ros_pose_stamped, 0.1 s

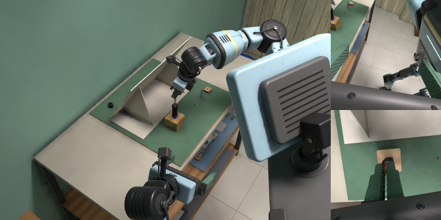R 519 -394 194, 31 -9 -95, -30 -95 -1, 5. L 411 58 383, -36 -80 -48, -93 36 10, 110. Base. Camera 391 525 1103, 12 -67 -73, -98 -18 0
right_pose: {position: {x: 0.5194, y: -0.3940, z: 0.1939}, orientation: {x: 0.975, y: -0.151, z: 0.162, w: 0.022}}
right_gripper: {position: 0.0053}
left_pose: {position: {x: 0.4106, y: 0.0576, z: 0.3834}, orientation: {x: 0.505, y: -0.695, z: 0.252, w: 0.445}}
left_gripper: {position: 0.1100}
base: {forward: 0.0000, left: 0.0000, turn_left: 0.000}

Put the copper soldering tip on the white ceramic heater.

right_pose: {position: {x: 0.5193, y: -0.3939, z: 0.1934}, orientation: {x: 0.975, y: -0.151, z: 0.163, w: 0.022}}
right_gripper: {position: 0.0223}
